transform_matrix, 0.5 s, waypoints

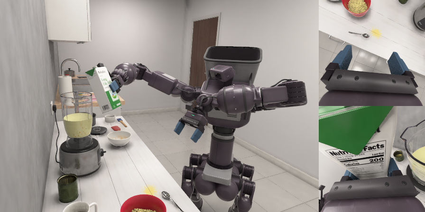R 740 -489 1214, 95 20 -24, 9 -91 -41, 59. L 677 -122 1043, 58 -33 -75, -50 -87 -1, 94. Camera 1530 79 1398, -90 -35 -26, -37 93 4
right matrix: 0.298 0.093 0.950 0.740 -0.363 -0.910 0.203 -0.489 0.883 -0.405 -0.237 1.214; gripper: 0.059
left matrix: 0.646 -0.498 0.579 0.677 -0.375 -0.867 -0.328 -0.122 0.665 -0.005 -0.747 1.043; gripper: 0.094

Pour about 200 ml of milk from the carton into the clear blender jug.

right matrix: 0.262 0.165 0.951 0.735 -0.022 -0.984 0.176 -0.465 0.965 -0.067 -0.254 1.165; gripper: 0.055
left matrix: 0.646 -0.498 0.579 0.676 -0.375 -0.867 -0.328 -0.122 0.665 -0.005 -0.747 1.043
